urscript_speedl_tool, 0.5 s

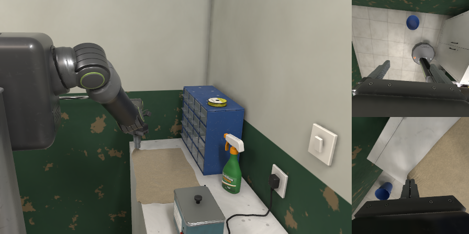R -173 640 1350, 3 100 2, 84 -2 -54, 1. L -819 205 902, 0 100 0, 98 0 22, 110. Camera 1576, 1 34 94, 100 -3 0

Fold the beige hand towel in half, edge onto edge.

speedl(in_tool([-0.015, 0.017, -0.048, 0.09, 0.08, 0.15]), a=5) # right
rq_move(255) # right
speedl(in_tool([0.000, 0.000, 0.000, 0.00, 0.00, 0.00]), a=5) # left
rq_move(0) # left
